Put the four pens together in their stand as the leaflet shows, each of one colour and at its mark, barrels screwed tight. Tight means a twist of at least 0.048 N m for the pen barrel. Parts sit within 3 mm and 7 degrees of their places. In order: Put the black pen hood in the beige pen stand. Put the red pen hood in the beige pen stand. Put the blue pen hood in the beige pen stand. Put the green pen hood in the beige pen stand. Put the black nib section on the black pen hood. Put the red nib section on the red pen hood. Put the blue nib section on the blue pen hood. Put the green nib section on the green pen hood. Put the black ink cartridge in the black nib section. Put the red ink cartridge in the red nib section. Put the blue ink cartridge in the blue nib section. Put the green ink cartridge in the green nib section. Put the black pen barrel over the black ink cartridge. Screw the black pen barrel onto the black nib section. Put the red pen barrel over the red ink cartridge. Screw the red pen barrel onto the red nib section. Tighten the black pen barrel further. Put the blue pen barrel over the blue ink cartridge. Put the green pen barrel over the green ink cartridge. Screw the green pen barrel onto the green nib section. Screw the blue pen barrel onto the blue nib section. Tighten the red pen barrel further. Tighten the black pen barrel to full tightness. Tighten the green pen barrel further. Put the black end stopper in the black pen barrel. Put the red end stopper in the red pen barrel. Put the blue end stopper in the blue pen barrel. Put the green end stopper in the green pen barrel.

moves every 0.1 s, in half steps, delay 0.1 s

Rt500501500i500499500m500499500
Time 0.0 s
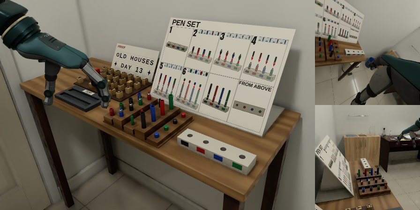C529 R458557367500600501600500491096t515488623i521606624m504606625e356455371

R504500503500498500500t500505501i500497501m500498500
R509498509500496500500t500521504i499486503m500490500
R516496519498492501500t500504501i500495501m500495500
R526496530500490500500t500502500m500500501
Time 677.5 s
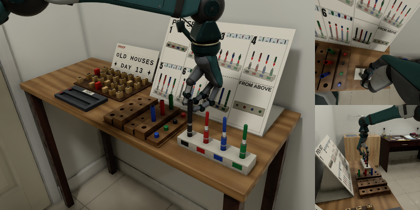C529 R517580400442581486578559519007t517536623i523553624m506564626e439506384

hold
hold
Rm500492497
Rt499503499i500504501m500495498
Rt499495500i501511501m500501499
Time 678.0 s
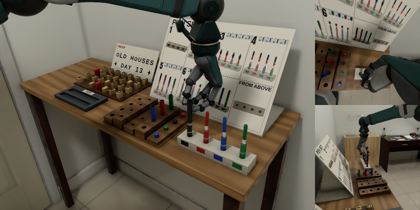C529 R517580400442581486578559519007t517536623i523553624m506564626e439506384

Rt498489501i501515502m500505500
Rt498489501i501512501
hold
Rt500497500
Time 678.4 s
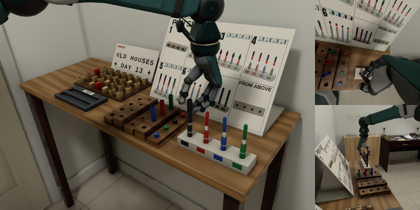C529 R517580400442580486578560519027t515526624i524568626m506569625e439506384

hold
R500500500500498500500
R502500499500486500500
R502500499500474500500
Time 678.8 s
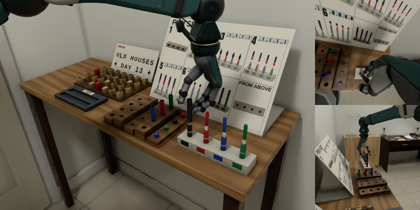C529 R517580400442580485577560520030t515524624i524569626m506569625e439507384

R500500500500468500500
R499498503500466500500
R499498503500466500500
R499500503500466500500
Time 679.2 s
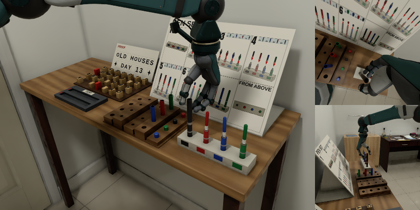C529 R517580399447580472571560538030t515524624i524569626m506569625e439508384

R499500503500466500500
R499498503500466500500
R499498503500466500500
R496500502500468500500
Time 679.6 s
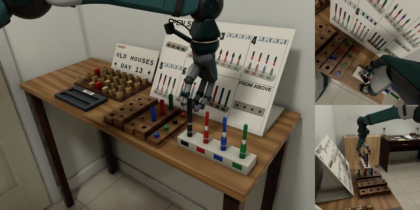C529 R517580399456580460559560554030t515524624i524569626m506569625e439508386

R498500501500480500500
R500500500
hold
hold
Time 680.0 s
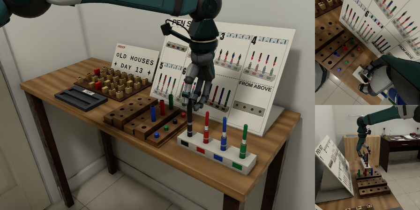C529 R517580399461580455552560561030t515524624i524569626m506569625e439508386

hold
Rt500505500i500494500m500495500
hold
Ri500494500m500494500
Rt500504500i500494500m500494500
Ri500494500m500494500
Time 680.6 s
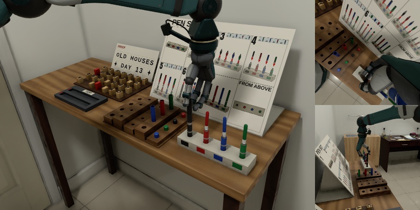C529 R517580399461580455553560560019t515529624i524563626m506563626e439508386

Rt500501501m500494500
Rt500504499i499498499m500498499
Rt501511497i499496498m500496497
Rt501518494i498494497m500494496
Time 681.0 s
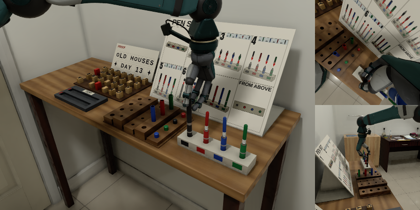C529 R517580399461580455553560560015t516529625i524559626m506560626e439508386

Ri498493497m500492496
Rt501515495i498491497m499491496
Ri498490497
Rt500514496
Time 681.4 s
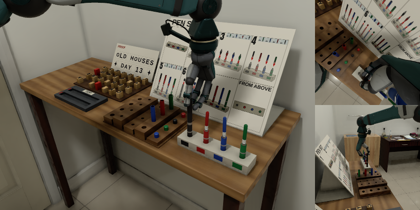C529 R517580400461580455553560560012t516533624i524560625m506560625e439507386

Ri498489497m500496499
Rt501511497i498490497m501497500
Rt501513496i498489496m501497499
hold
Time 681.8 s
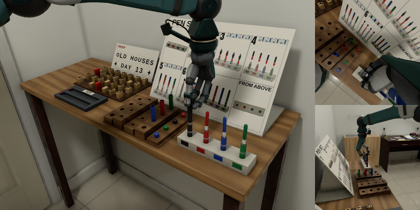C529 R517580400461580455553560560009t515534623i524560626m506556624e439507386

hold
R493502499500500496500
R484502499502500490500
R479502497503500488500
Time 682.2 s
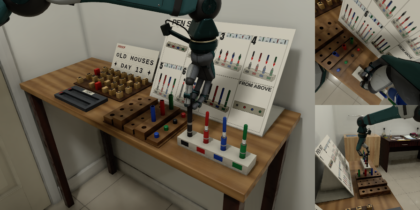C529 R517580400462581455554559561009t515534624i525559625m506556624e438506386

R479504494502498486500
R482506495502498486500
R482506495502500486500
R481506494502500486500
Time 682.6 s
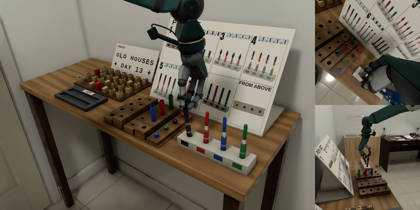C529 R514581399473586457560550562009t516534624i525559625m506556623e430491385

R481506494503500488500
R487506495501500493500
hold
hold
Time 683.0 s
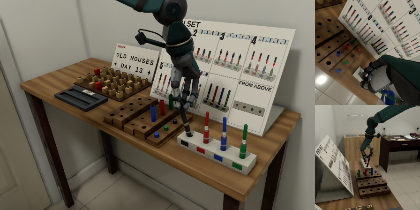C529 R511581399480589458564544563009t516534624i525559625m506556623e426486384

Rm500499500
hold
hold
R493506495501500497500
R490506494500500496500
